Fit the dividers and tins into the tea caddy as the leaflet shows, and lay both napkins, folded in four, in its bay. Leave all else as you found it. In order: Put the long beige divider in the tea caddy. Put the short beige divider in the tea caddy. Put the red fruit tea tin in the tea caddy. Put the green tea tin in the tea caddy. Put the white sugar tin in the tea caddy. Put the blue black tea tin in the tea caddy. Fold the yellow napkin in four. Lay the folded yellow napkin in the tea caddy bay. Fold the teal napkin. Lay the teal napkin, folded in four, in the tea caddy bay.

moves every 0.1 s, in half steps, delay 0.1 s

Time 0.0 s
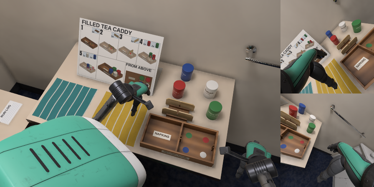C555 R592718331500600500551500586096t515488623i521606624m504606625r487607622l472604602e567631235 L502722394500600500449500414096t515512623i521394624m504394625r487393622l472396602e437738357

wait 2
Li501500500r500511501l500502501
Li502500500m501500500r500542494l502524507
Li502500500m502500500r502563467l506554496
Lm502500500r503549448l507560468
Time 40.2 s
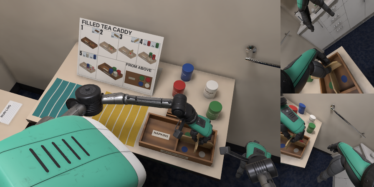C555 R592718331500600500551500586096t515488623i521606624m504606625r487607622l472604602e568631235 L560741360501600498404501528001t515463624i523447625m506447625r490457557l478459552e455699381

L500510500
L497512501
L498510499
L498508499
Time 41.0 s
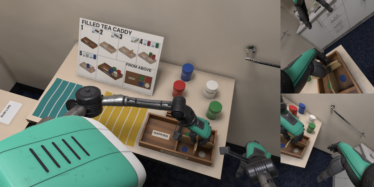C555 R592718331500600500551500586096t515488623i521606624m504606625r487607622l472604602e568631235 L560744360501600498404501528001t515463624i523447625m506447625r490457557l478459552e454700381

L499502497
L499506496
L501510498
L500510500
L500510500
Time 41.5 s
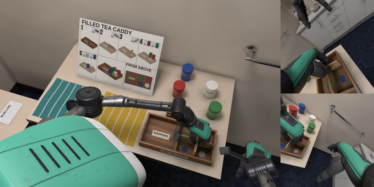C555 R592718331500600500551500586096t515488623i521606624m504606625r487607622l472604602e568631235 L560746360501600498404501528001t515463624i523447625m506447625r490457557l478459552e454701381

L500508500
L500508500
L500508500
L498510499
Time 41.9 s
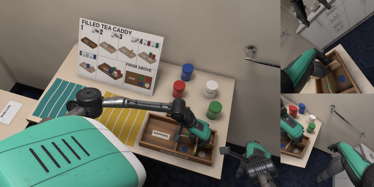C555 R592718331500600500551500586096t515488623i521606624m504606625r487607622l472604602e568631235 L560748360501600498404501528001t515463624i523447625m506447625r490457557l478459552e454702380

L497508501
L499508502
L499508502
L500510500
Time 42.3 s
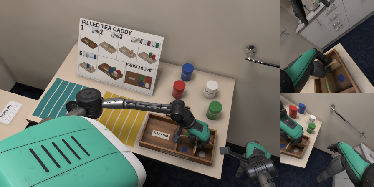C555 R592718331500600500551500586096t515488623i521606624m504606625r487607622l472604602e568631235 L560750360501600498404501528001t515463624i523447625m506447625r490457557l478459552e454703380

L499508502
L500508500
L500510500
L502510501
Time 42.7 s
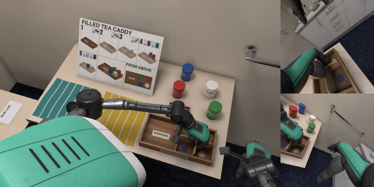C555 R592718331500600500551500586096t515488623i521606624m504606625r487607622l472604602e568631235 L560752360501600498404501528001t515463624i523447625m506447625r490457557l478459552e454704380

L502508501
L500508500
L500508500
L500508500
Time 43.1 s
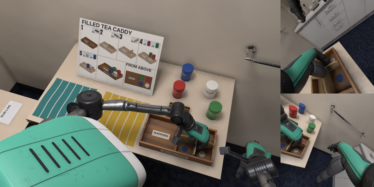C555 R592718331500600500551500586096t515488623i521606624m504606625r487607622l472604602e568631235 L560754360501600498404501528001t515463624i523447625m506447625r490457557l478459552e454704379

L500506500
L500500500
hold
hold
Lt501493498i500503499
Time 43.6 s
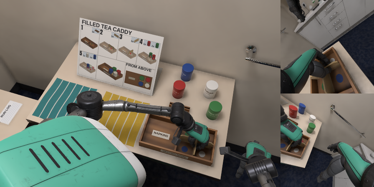C555 R592718331500600500551500586096t515488623i521606624m504606625r487607622l472604602e568631235 L560754360501600498404501528001t515463624i524447625m506447625r490457557l478459552e454705379

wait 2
Li499502499m500502499
Lt500497499i500501499m500501499
Lt500501500i500499500m500499500
hold
Lt500502500i500498500m500498500
Lt500502500i500498500m500498500
Lt500504500i500496500m500496500
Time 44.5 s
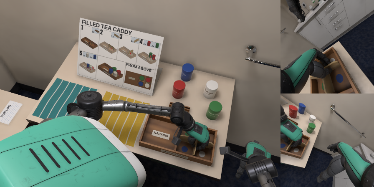C555 R592718331500600500551500586096t515488623i521606624m504606625r487607622l472604602e568631235 L560754360501600498404501528006t515466625i524445625m506445625r490457557l478459552e454705379

Lt500506500i500491500m500491500r500500503l500502502
Lt500504500r500500504l501502503
Lr500500504l501501505
Lr500502506
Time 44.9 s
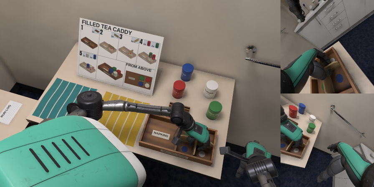C555 R592718331500600500551500586096t515488623i521606624m504606625r487607622l472604602e568631235 L560754360501600498404501528019t515471625i524437625m506436625r490458560l479461555e454705379

Lr500502504l500500503
Lr500501503
Ll500500502
Lr500500501l500500501
L500498500t500501500i500499500m500499500
L500484500t500507500i500493500m500493500
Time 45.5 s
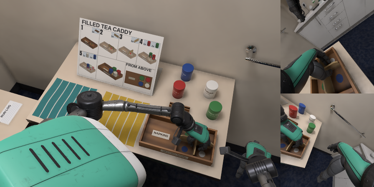C555 R592718331500600500551500586096t515488623i521606624m504606625r487607622l472604602e568631235 L560754360501600498404501528020t515471625i524436625m506436625r490459566l479461559e454705379

L501464498t500512500i500488500m500488500
L498452499500498500500t500516500i500484500m500484500
L494450504500494500500t500517500i500483500m500483500
L493452525502484501500t500518500i500483500m500483500
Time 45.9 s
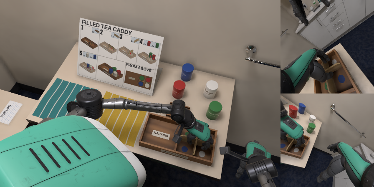C555 R592718331500600500551500586096t515488623i521606624m504606625r487607622l472604602e568631235 L560748360501600498404501528044t515482625i524424625m506423625r490459566l479461559e454703380

L492452550502476501500i500488500m500488500
L491460567501470503500
L487468576501468503500
L487478584502468501500
